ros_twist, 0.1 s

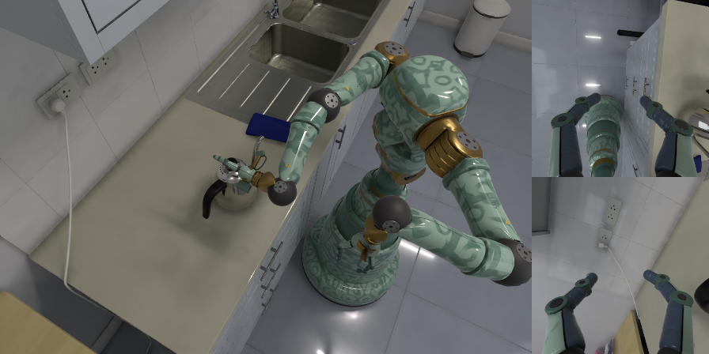R 560 8 1148, 66 -75 -5, -34 -24 -91, 45, tips 0 -28 96, 0 28 97. L 358 330 1127, 32 11 -94, 68 -72 15, 38, tips 0 25 96, 0 -24 97. Camera 602 538 1869, -15 -53 -84, -96 28 0

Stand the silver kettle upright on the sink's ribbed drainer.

right_twist: {linear: {x: 0.003, y: 0.001, z: -0.029}, angular: {x: 0.00, y: 0.00, z: 0.00}}
right_gripper: {position: 0.045}
right_thumb: {thumb_x: 0.000, thumb_y: 0.000, thumb_z: 0.000}
right_index: {index_x: 0.000, index_y: 0.000, index_z: 0.000}
left_twist: {linear: {x: 0.000, y: 0.003, z: -0.029}, angular: {x: 0.00, y: 0.00, z: 0.00}}
left_gripper: {position: 0.038}
left_thumb: {thumb_x: 0.000, thumb_y: 0.000, thumb_z: 0.000}
left_index: {index_x: 0.000, index_y: 0.000, index_z: 0.000}
